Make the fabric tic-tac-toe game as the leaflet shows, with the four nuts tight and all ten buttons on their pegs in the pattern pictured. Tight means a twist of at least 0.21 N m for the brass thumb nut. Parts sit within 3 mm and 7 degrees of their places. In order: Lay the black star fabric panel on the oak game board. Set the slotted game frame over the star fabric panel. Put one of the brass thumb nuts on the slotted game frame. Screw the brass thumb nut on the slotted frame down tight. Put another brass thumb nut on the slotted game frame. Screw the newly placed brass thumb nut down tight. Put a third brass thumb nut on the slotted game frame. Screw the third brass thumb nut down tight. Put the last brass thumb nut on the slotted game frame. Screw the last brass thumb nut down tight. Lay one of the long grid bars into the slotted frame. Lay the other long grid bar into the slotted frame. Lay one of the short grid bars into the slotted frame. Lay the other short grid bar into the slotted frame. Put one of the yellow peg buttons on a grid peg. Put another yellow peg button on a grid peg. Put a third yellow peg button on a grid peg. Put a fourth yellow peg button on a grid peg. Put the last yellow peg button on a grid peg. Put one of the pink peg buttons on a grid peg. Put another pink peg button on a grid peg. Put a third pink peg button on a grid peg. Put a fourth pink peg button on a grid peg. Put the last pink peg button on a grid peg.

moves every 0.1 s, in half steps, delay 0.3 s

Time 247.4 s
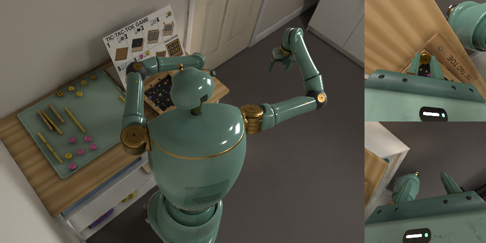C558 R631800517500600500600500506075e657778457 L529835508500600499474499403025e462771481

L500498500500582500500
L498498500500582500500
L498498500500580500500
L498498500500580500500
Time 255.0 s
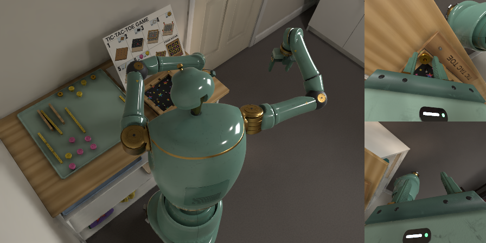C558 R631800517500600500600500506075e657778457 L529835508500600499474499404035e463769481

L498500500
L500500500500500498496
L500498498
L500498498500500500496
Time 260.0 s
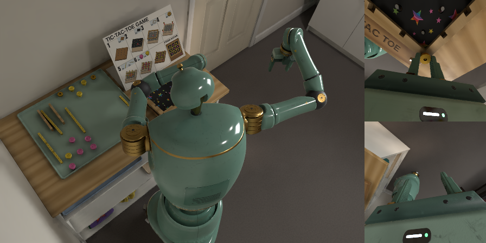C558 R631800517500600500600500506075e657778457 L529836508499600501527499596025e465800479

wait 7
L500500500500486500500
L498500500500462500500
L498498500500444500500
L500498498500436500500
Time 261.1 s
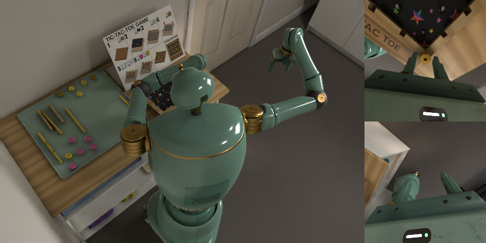C558 R631800517500600500600500506075e657778457 L529836508499600501526499597039e465799479

L500498498500436500500
L500498498500436500500
L500498500500438500500
L498500500500438500500
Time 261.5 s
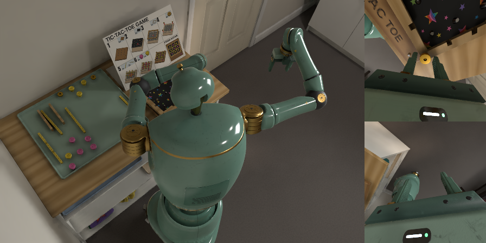C558 R631800517500600500600500506075e657778457 L529836508498600501485499599039e464796480

L498498498500436500500
L500498498500436500500
L500498500502438500500
L500498500502438500500
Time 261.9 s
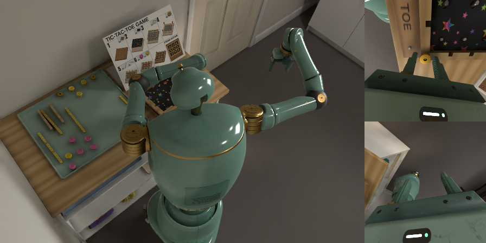C558 R632800517500600500600500506075e657778457 L529836508498600500443499582039e463791481

L498498498500438500500
L498498498500438500500
L500500498500436498500
L500500500500436498500
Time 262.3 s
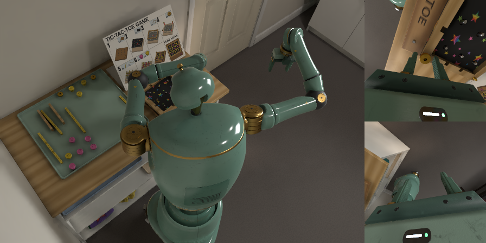C558 R632800517500600500600500506075e657778457 L529836508498600500412498547039e463786481

L500498500500438500500
L500498500500438500500
L502498498500438500500
L500498498500438500500
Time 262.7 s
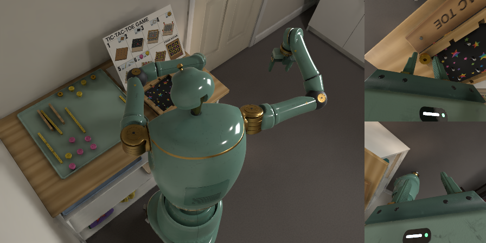C558 R631800517500600500600500506075e657778457 L528836508499600499400499503039e462782481

L500498498500436500500
L500498498500436500500
L500500498500438500500
L500498498500438500500
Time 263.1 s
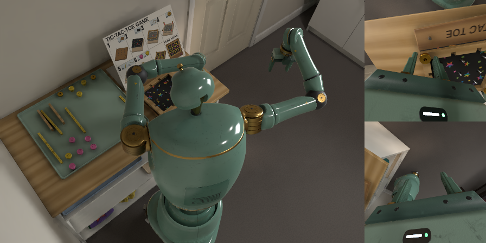C558 R631800517500600500600500506075e657778457 L529836508499600499409499458039e462777481

L500498498500438500500
L500498500500438500500
L500500500500436500500
L500498500500450500500
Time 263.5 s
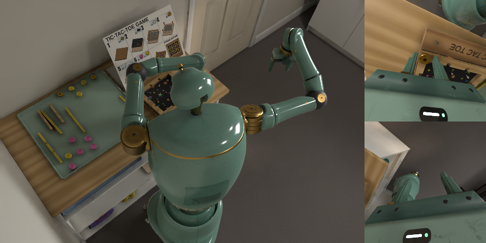C558 R631800517500600500600500506075e657778457 L529835508500600499438499422039e462773481

L500498498500476500500
hold
hold
hold
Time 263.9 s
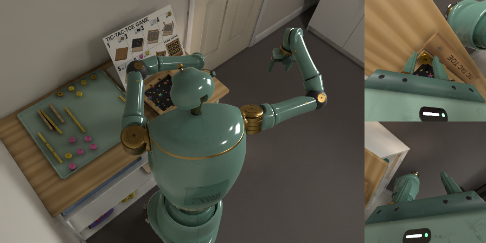C558 R632800517500600500600500506075e657778457 L529835508501600499473499404039e463769481

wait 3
L498500500500500500496
hold
L500498498500500500496
L500498498
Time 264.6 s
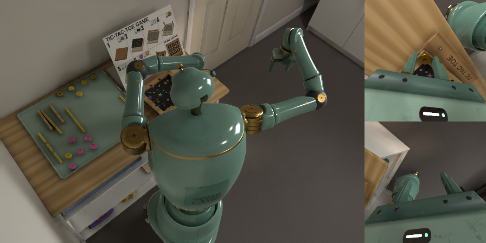C558 R631800517500600500600500506075e657778457 L529836508501600499473499404039e463768481

L500498498500500500496
hold
L500500500500500500496
hold
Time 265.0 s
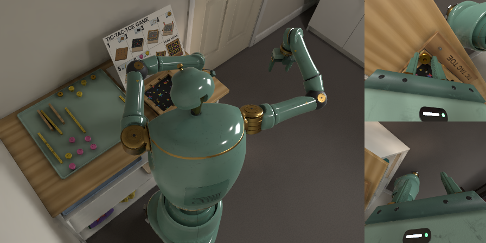C558 R632800517500600500600500506075e657778457 L529836507501600499473499404027e463768481

L500500498500500500496
hold
hold
hold
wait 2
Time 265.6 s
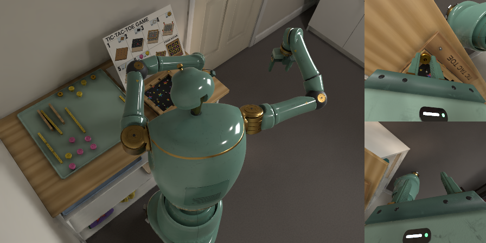C558 R631800517500600500600500506075e657778457 L529836508501600499473499404025e463768481

hold
L500498500
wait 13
L500498498500518500500
L500498498500550500500
L498498498500574500500
L498498498500580500500
L498498500500580500500
L500498500500582500500
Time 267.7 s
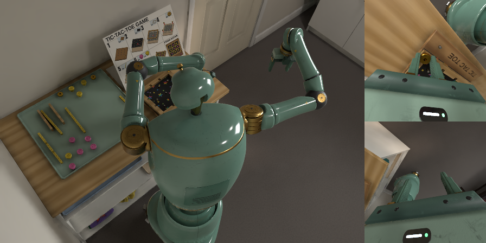C558 R632800517500600500600500506075e657778457 L529836508500600498458499409025e462770481

L500498498500582500500
L500498498500582500500
L498498498500582500500
L498498498500580500500
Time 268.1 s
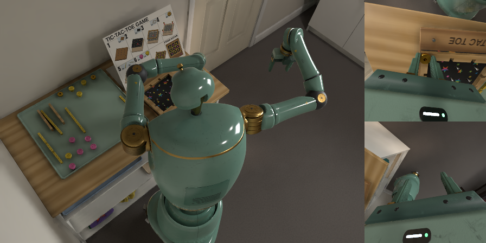C558 R632800517500600500600500506075e657778457 L529836508499600498414499448025e462776481

L498498500500580500500
L500498500500582500500
L500498500500582500500
L500498498500582500500
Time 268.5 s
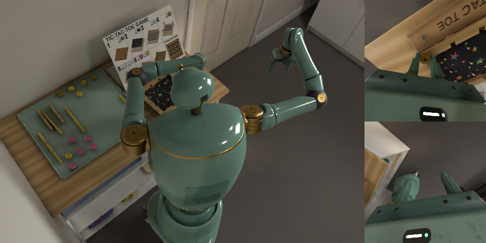C558 R632800517500600500600500506075e657778457 L529836508498600499400499505025e462782481

L500500498500582500500
L500500498500580500500
L500500498500580500500
L500500498500582500500
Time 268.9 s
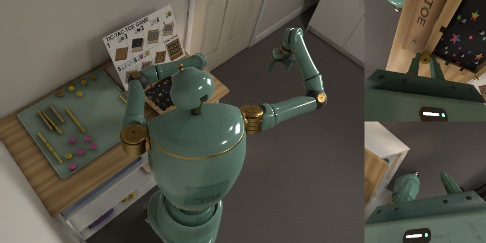C558 R632800517500600500600500506075e657778457 L529836508498600500421498561025e463788481

L500500498500582500500
L500498498500582500500
L500498500500582500500
L500498500500564500500
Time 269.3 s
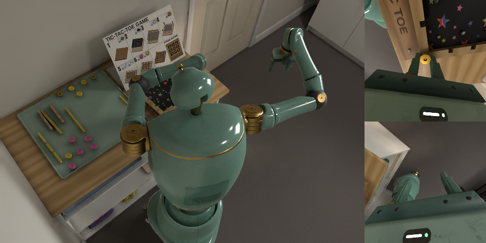C558 R631800517500600500600500506075e657778457 L529836508498600501469498595025e463794480

L500498498500530500500
L500498498500508500500
hold
hold
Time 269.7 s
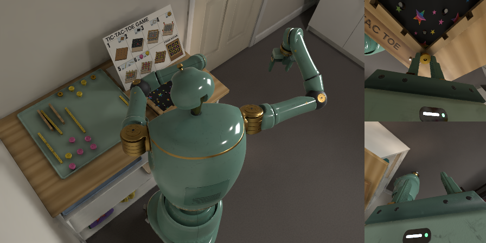C558 R632800517500600500600500506075e657778457 L529836508499600502524499597025e465799479

L500498498500500500515
hold
hold
hold
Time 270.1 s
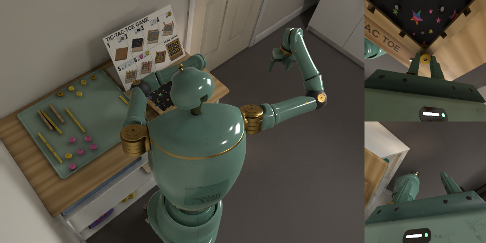C558 R631800517500600500600500506075e657778457 L529836508499600502527499596025e465799479

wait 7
L500500500500500500496
hold
L500498498500500500496
hold
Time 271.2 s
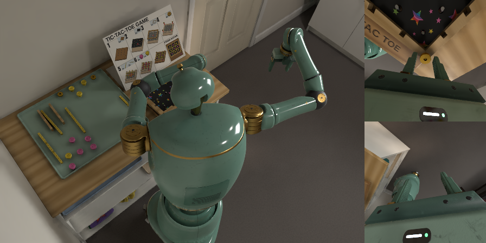C558 R631800517500600500600500506075e657778457 L529836508499600502527499596040e465799479

L498498500500500500496
L498500500
L500500500500500500496
hold
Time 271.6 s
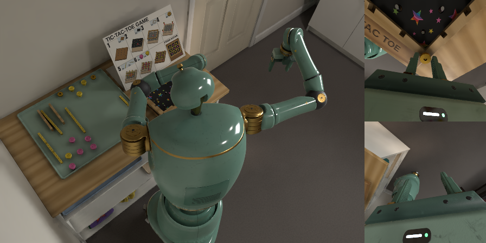C558 R631800517500600500600500506075e657778457 L529836508499600502527499596032e465799479

L500500498500500500496
hold
hold
hold
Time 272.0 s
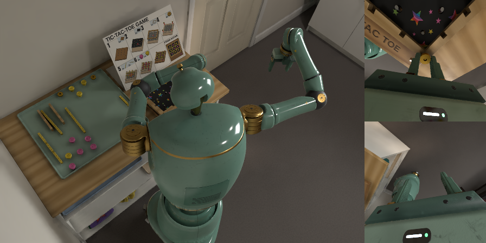C558 R631800517500600500600500506075e657778457 L528836508499600501527499596025e465799479

L500498498
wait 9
L500498500
hold
hold
hold
L500500500500500500514
hold
hold
L500498498
hold
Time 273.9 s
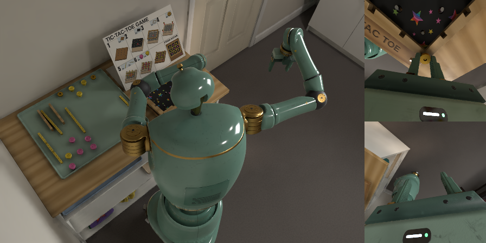C558 R631800517500600500600500506075e657778457 L528836508499600501527499596038e465799479

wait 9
L500500500500486500500
L500500500500462500500
L498498498500444498500
L498498498502436498500
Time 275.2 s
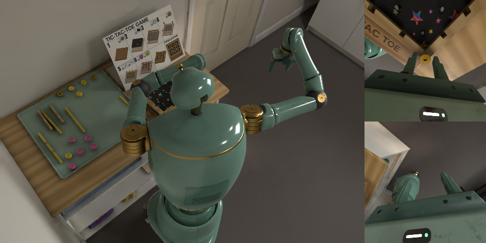C558 R631800517500600500600500506075e657778457 L529836508499600501527499596039e465799479

L500498500502436500500
L500500500500438500500
L500498498500438498500
L498498498500436498500
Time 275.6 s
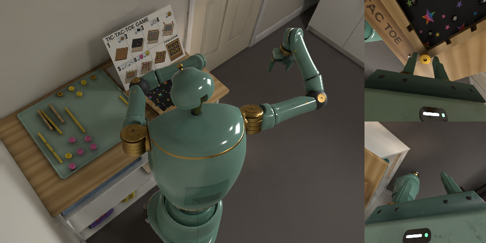C558 R631800517500600500600500506075e657778457 L528836508499600502492498600039e463795480

L500498498500436498500
L500498500500438498500
L500500498500438500500
L498500498500438500500
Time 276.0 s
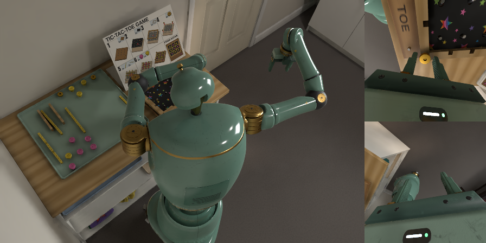C558 R631800517500600500600500506075e657778457 L528836508499600501448498585039e462791481

L500498498500438498500
L500498500502436498500
L500498500502436498500
L500498500500438500500
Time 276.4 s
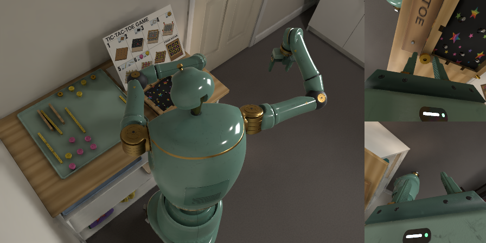C558 R631800517500600500600500506075e657778457 L528836508499600501415499553039e462786481

L500498498500438500500
L500498498500436498500
L500500498500436498500
L500498500500438498500
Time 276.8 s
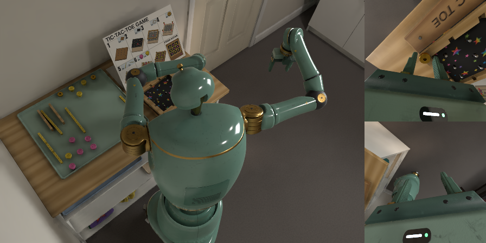C558 R631800517500600500600500506075e657778457 L528836508499600501400499509039e461782481

L500498500500438500500
L500498500500438500500
L500500498500438500500
L498498498502438498500
